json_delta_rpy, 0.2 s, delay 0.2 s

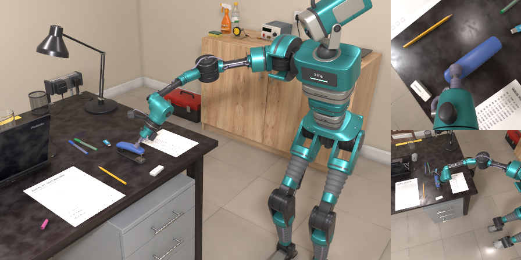R 607 -493 323, 51 -33 -79, -43 -90 9, 40. Camera 1530 545 1108, -69 -56 -46, -63 78 0

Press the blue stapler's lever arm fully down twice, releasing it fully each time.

{"arm": {"position": {"x": 1.3, "y": 0.3, "z": -11.1}}}
